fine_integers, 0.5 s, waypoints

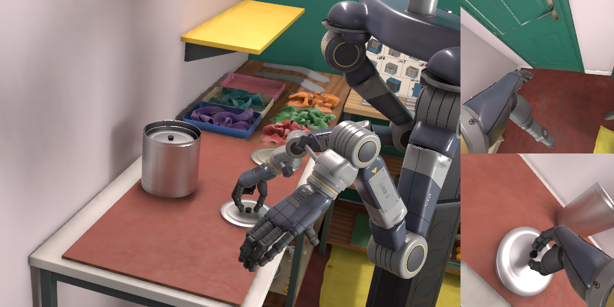R 258 -287 37, 0 0 -100, 93 -36 0, 27, tips 15 26 125, 24 68 126, 7 68 125, -10 40 66, -21 39 60. L 455 301 301, 0 0 -100, -98 -19 0, 96, tips 15 29 113, 21 -123 113, 4 -123 114, -13 -124 111, -29 -119 91. Base. Camera 896 1106 910, -34 -84 -42, -94 33 9
25834,-28667,3749,25930,17705,-60,2667,1511,2621,12471,2417,6780,12557,668,6795,12516,-1018,4037,6607,-2101,3870,5988,45539,30105,30145,24167,-20011,39,9600,1489,2929,11298,2111,-12267,11311,367,-12316,11396,-1251,-12357,11062,-2881,-11852,9091,0,0,0

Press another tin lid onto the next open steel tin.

25829,-28667,3611,25928,17702,-57,1422,1511,3221,12471,2417,6180,12558,668,6295,12516,-1020,4049,6557,-2079,3864,5991,45524,30117,30145,24167,-20010,38,9600,1438,2953,11276,2111,-12251,11319,370,-12318,11391,-1246,-12341,11065,-2924,-11983,8948,-10,-4,1
